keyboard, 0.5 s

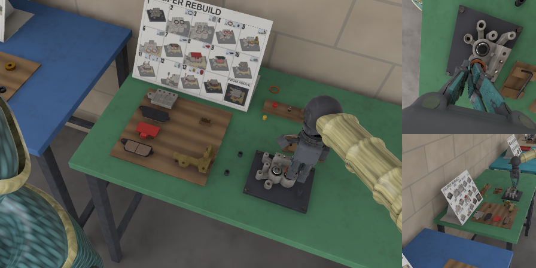R 324 887 579, -1 100 -6, 32 6 94, 8. Base. Camera 971, 5 78 62, 100 -7 0

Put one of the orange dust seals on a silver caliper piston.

> d1 f9 w2 k8 j2 x8
